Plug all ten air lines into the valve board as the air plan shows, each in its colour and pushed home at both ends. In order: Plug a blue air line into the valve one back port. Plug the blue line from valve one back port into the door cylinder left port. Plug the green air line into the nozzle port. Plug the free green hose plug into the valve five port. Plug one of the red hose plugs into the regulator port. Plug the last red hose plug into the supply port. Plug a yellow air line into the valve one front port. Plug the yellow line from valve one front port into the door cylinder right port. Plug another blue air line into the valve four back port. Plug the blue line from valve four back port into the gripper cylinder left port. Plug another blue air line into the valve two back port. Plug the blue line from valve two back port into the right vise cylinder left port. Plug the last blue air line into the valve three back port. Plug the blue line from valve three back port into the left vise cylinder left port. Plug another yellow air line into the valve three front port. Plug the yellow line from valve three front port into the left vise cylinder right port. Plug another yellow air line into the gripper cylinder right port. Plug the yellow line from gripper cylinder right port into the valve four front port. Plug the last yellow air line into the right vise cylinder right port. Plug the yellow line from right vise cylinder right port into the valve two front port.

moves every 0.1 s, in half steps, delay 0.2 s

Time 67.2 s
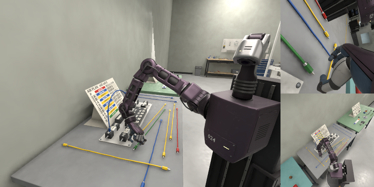C518 R498623408483592464590499457024t513513591i514564591m505536563r492534556l482533550e515526445

Ri500501500
R504506506
R508516513
R513532525
R515542530
R515544526
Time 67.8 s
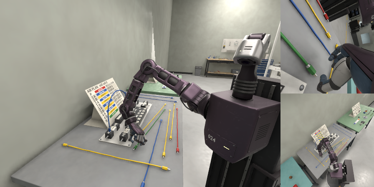C518 R499625410483592464590499457025t513513591i514565591m505536563r492534556l482533550e515527446

R510538516e495528509
R504524506e495518503
R502512501e496512501
Re499504502
R501504498
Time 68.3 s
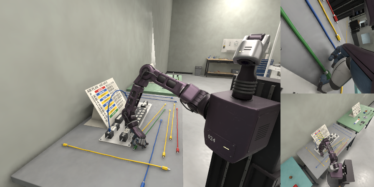C518 R501634415483592463590499457025t513513591i514565591m505536563r492534556l482533550e514534449

R501504498500502500500t501499499
hold
Rt502499499
Rt502504500i500496501
hold
Ri500495501
Ri501495500
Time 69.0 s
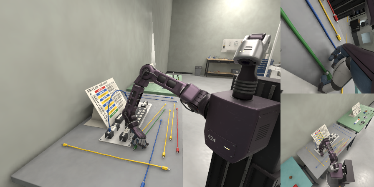C518 R501634415482591464590500456025t512513590i513565591m505536563r492534556l482533550e514534450

Rt501502500i501495500
Rt500502500i500495500
R498502499t500503500i500496500
Rt500503501i500496501
Rt501503501i501496501
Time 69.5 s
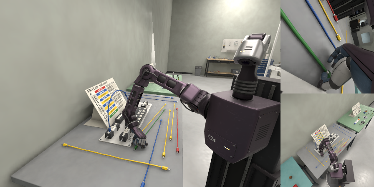C518 R501634415483591464590499456017t514518590i514559591m505536563r492534556l482533550e514535450

Rt501503500i500496501
Rt501504500i500495501
Rt501504500
Rt500498500i500495500
Ri501495500
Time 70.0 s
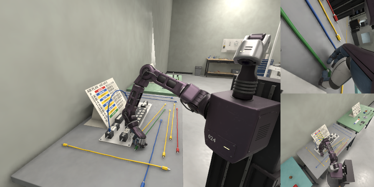C518 R501634415483591464590499456010t514522590i515554591m505536562r492534556l482533550e514534450

Ri501495500
Ri500496500
Ri500496501
Ri500496501
hold
